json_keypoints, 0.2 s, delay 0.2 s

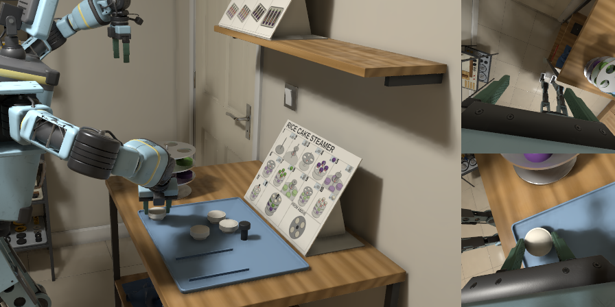R 383 -292 35, 14 48 -87, 96 -29 0, 53. L 481 309 403, 0 0 -100, 0 -100 0, 110. Base. Camera -163 -1718 725, 46 83 -32, 88 -48 2
{"right": {"points": [365.8, -349.0, 138.8, 347.8, -281.4, 34.6, 418.1, -302.4, 34.6]}, "left": {"points": [480.8, 309.7, 523.3, 481.0, 244.5, 403.4, 480.9, 374.5, 403.2]}, "base": [0.0, 0.0, 0.000]}

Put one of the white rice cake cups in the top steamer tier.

{"right": {"points": [365.7, -348.9, 167.3, 349.6, -281.8, 63.1, 416.4, -301.9, 63.2]}, "base": [0.0, -0.1, 0.000]}
